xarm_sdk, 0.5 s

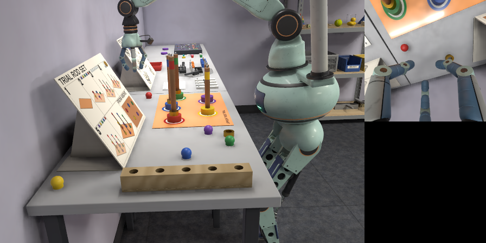R 603 -91 163, -1 0 -100, 76 64 0, 51, tips 0 -34 146, 29 16 146, -30 17 146. Base. Camera 391 1320 433, 1 -94 -35, -100 1 -4
arm.set_servo_cartesian([603.2, -91.5, 163.0, -179.7, -0.3, 130.2])
arm.set_gripper_position(307)
arm.move_thumb(0.0, -33.9, 145.9)
arm.move_index(28.8, 16.3, 146.4)
arm.move_middle(-29.7, 16.8, 146.2)
base.move(0.0, 0.0, 0.0)

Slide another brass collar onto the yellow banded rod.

arm.set_servo_cartesian([657.3, -18.5, 91.1, -180.1, -0.2, 130.2])
arm.set_gripper_position(306)
arm.move_thumb(0.0, -34.0, 145.9)
arm.move_index(28.8, 15.9, 146.0)
arm.move_middle(-29.8, 16.9, 146.2)
base.move(-0.2, 0.1, 0.0)
